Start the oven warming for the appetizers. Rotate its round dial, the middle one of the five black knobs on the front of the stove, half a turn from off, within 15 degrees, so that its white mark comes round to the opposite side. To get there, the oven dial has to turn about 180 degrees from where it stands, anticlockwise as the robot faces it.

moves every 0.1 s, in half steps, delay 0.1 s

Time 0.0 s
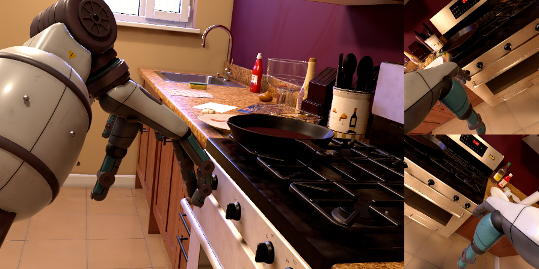C514 R486563409501600500597500524119t521487652i530630654m506630655e434580317 L461579555499600500403499476119t521514652i530370654m506370654e374610591

hold
L502502494504504498500t500497501i500503501m500504500e491490511
L505504489512510493500t500493501i500507501m500507500e476476530
L509506479519516489500t500490501i500510501m500510500e464462544
L513512470524520485500t500489500i500511500m500511500e464462541
L518516462525522483500t500490500i500510500m500511500e480480520
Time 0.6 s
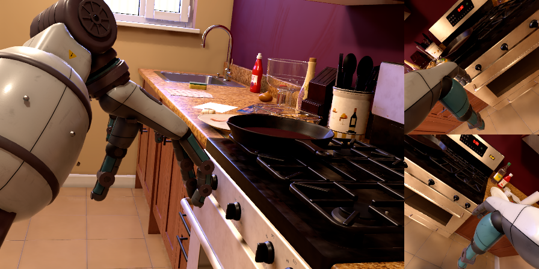C514 R486563409501600500597499524119t521487652i530630654m506630655e433580317 L463581551507599513401509487102t522503653i530381655m506380654e368603599

L522520455524522482500t500490500i500510500m500511500e492502502
L527522451524524482500t500489500i500510500m500511500
L527524451526524481500t500488500i500511500m500511500
L527524451526522481500t500488500i500511500m500511500
L527522451526522481500t500489500i500511500m500511500
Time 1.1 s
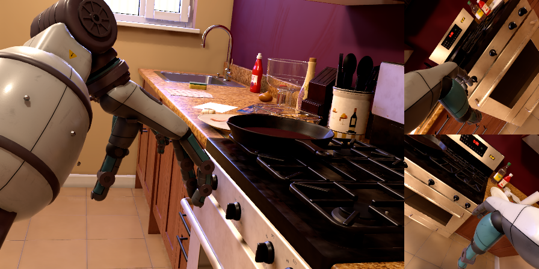C514 R486563409501600500597500524119t521487652i530630654m506630655e433580317 L471586539527590533404524512069t522487653i530398655m506397654e368605597

L526522453525524483500t500490500i500511500m500512500e501526484
L528524454525524483500t500491500i500510500m500511500e499530480
L528526454526522481500t500492500i500505500m500505500
L528524457528522483500t500498500i500504500m500503500
L528524457527524484500t500498500
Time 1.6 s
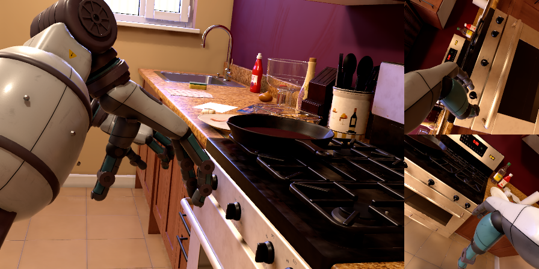C514 R486563409501600500597500524119t521487652i530630654m506630655e434580317 L480592527548574547414532539044t522474653i530410655m506410655e369611593

L530524458525524483500i500503500m500502500
L530526458526524481500t500494499i500505499m500503499
L530526458526524481500t499500500i500500499m499500500
L532524459525524483500t500499500i500498500m500499500
L532524461525522483500t500501500
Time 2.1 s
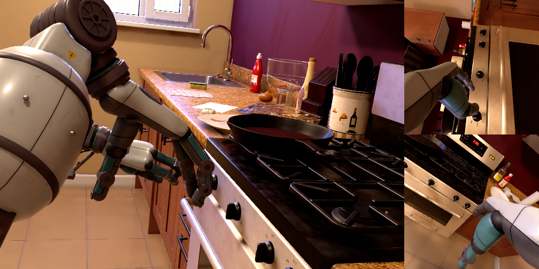C514 R486563409501600500597499524119t521487652i530630654m506630655e433580317 L489597516569552550430531564040t521472653i530413654m505412654e368614591

L534524463525522483500e500500500
L536524464527524484500
L536522466528524483500
L538524468526524481500
L541524470525524483500
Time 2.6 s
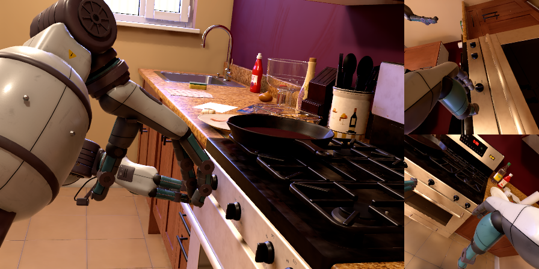C514 R486563409501600500597499524119t521487652i530630654m506630655e433580317 L499602506585528544449521584041t521472653i530411655m506411654e370615589

L543524471527524484500
L540522476527524484500
L536516481525524483500
L529512488524522485500
L520510494519518489500
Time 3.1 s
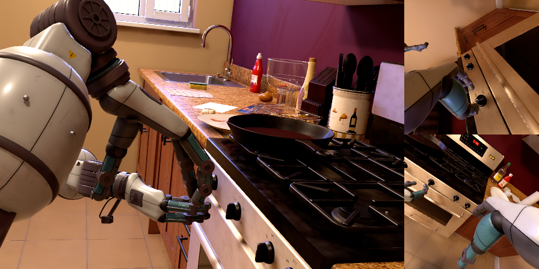C514 R486563409501600500597499524119t521487652i530630654m506630655e433580317 L510607498595505529470504595041t521472653i530411655m506411654e373613590

L513506499512512493500
hold
hold
L503500502500500500500i500501500
L518502505t500497500i500504500m500504500
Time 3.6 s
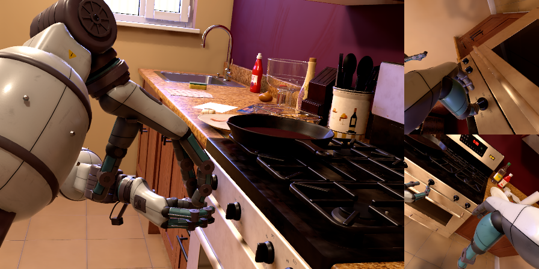C514 R486563409501600500597499524119t521487652i530630654m506630655e433580317 L512607498597500524476500597040t521472653i530411655m506411654e373611591

L538506508t500496500i500505500m500505500
L548508510i500505500
L547506512t500497500i500505500m500505500
L535502509t500497500i500505500m500505500
L524502506i500506500m500505500
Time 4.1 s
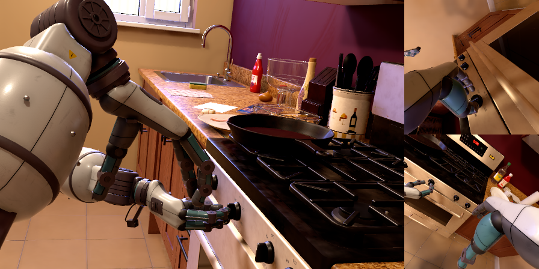C514 R486563409501600500597500524119t521487652i530630654m506630655e433580317 L523609501597500525475500597029t522468653i530419655m506418654e378611588

L512502503t500497500i500506500m500505500
L506500502t500497500i500506500m500505500
Lt500497500i500506500m500505500
L503500499t500496500i500506500m500505500
Li500506500m500505500
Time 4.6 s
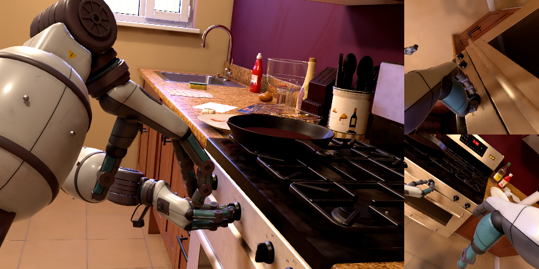C514 R486563409501600500597499524119t521487652i530630654m506630655e433580317 L525609501597500525475500597016t522464653i530427655m506426654e380611587

Lt500496500i500501499m500505500
Lt499496500i500500499m500505500
L501498503498500499500t499496500m500500499
L502498501488500497500t500496500m500499499e489526488
L500498500477500495500t500496500
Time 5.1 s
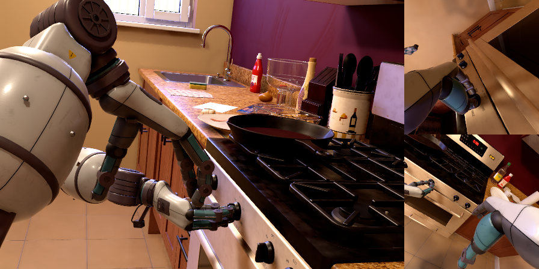C514 R486563409501600500597499524119t521487652i530630654m506630655e433580317 L525609501597500524476504597010t521458653i530428654m506428654e379613586

L498500499465500491500t500501500e460592440
L501500498457500489500t501490497i500506498m500504498
L501500498454500487500t502480493i500513495m500508497
L500500500452498485500t504471489i499517493m500510496
L500500500451498484500
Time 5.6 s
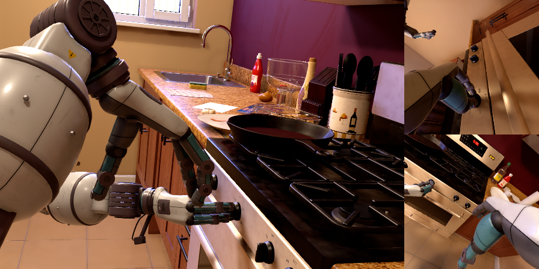C514 R486563409501600500597500524119t521487652i530630654m506630655e434580317 L525608500597501524478543588006t521457653i530432653m506428654e367641561

L500500500449498486500m501509496
L500500500448498485500m501509496
L499500502446498484500e477556305
L499500502443496484500e485534325
L499500502434496483500e494518334
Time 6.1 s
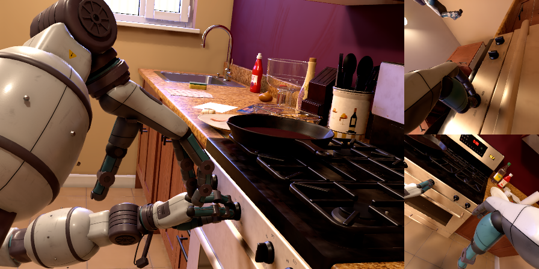C514 R486563409501600500597500524119t521487652i530630654m506630655e434580317 L525608500597500523486582556005t521456652i528431653m506429654e360659515

L499500502422498480500e501504334
L499498502412498478500e508492345
L498498503407496477500e512482365
L498498503407496477500e516478388
L498500503407496477500e519476412
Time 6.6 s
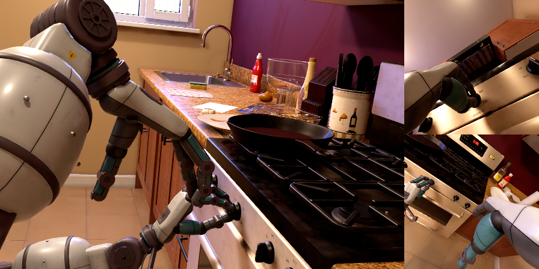C514 R486563409501600500597500524119t521487652i530630654m506630655e434580317 L525607500597500523505598480005t522456652i528431653m506429654e363657480

L498500503407496477500e522478433
L498498506406498479500t502474490i501516493e523478450
L498500506406498479500e526482467
L498500506407498477500e530484486
L499500504412498481500e532488502
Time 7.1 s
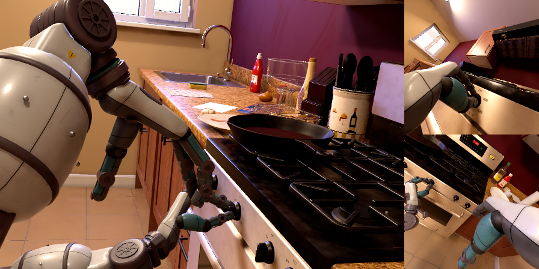C514 R486563409501600500597500524119t521487652i530630654m506630655e433580317 L525607501597499524522544413005t522456653i530431653m506429654e370652470

L499500504424498484500e531490511
L499500504441500488500e526494515
L498500503458500491500e521496516
L499500502473498494500e516498513
hold
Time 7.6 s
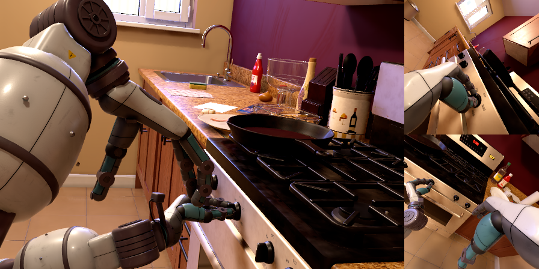C514 R486563409501600500597499524119t521487652i530630654m506630655e433580317 L525607501597499525524494403005t522456653i531431653m506429654e376651474

L499500502497500501500
hold
Lt500473490i499515494
Lt500485495i499509497m500505498
Lt500499500i500501500m500501500e501502517
L497500501t500501500i500499500m500499500e503504528
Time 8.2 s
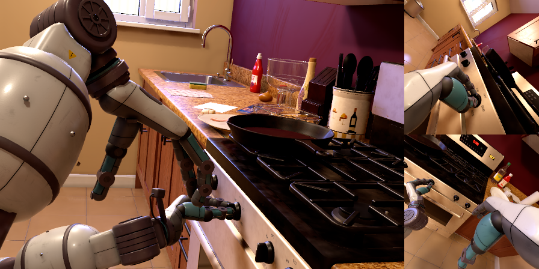C514 R486563409501600500597499524119t521487652i530630654m506630655e434580317 L525607501597500524524492403006t522456653i530431654m506429654e377651475

L496500502e502506530
L493500500t500500499i500499499m500499499e500506526
L483498496m500498500e494508524
L465498491t500503499i500495500m500495500e481514536
L441498485t499508500i500490501m500491501e472522565
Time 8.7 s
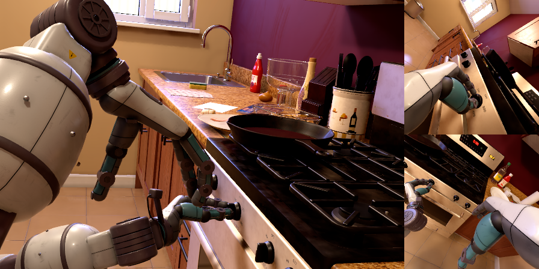C514 R486563409501600500597500524119t521487652i530630654m506630655e433580317 L522607501597500525525493403010t523459653i531429653m506427654e375653483

L421500482t499511500i500487501m500489500e470524590
L413500479t499511500i499486501m500488500e472520601
L422498480t500511500i499487500m500488500e480510592
L441500485t500511501i499488501m500488501e491504573
L463500490t500512500i500488500m500489500e498500547
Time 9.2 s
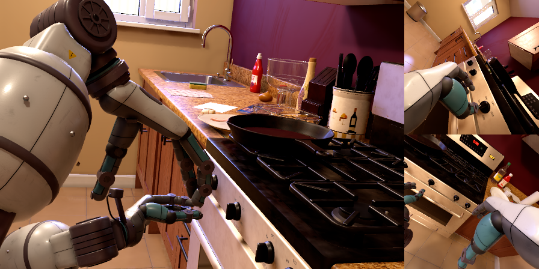C514 R486563409501600500597499524119t521487652i530630654m506630655e433580317 L501607495597500525525493403042t521474653i530411654m506410654e368657506

L486500496t500511500i500489500m500489500e502498523
hold
hold
hold
hold
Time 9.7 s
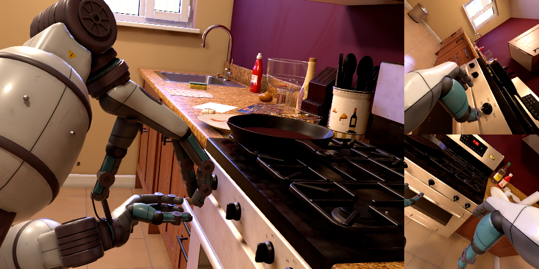C514 R486563409501600500597500524119t521487652i530630654m506630655e433580317 L498607495597500525525493403068t521486653i530398654m506398654e368657509

hold
hold
hold
hold
hold
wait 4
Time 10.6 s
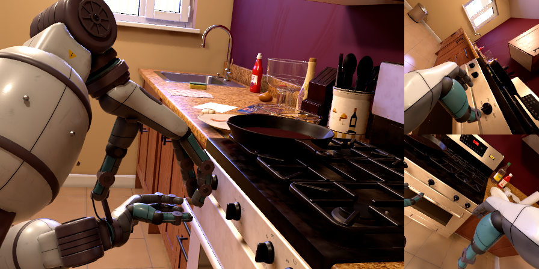C514 R486563409501600500597499524119t521487652i530630654m506630655e433580317 L498607494597500525525493403068t521486653i530398654m506398654e368657509

hold
hold
hold
hold
hold
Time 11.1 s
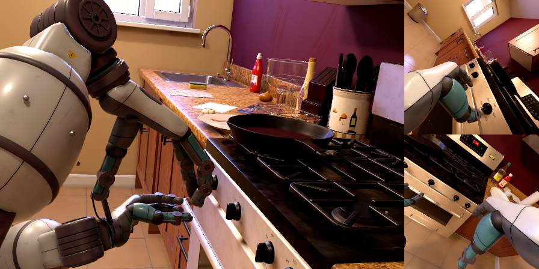C514 R486563409501600500597499524119t521487652i530630654m506630655e433580317 L498607494597500525525493403068t521486653i530398654m506398654e368657509

done
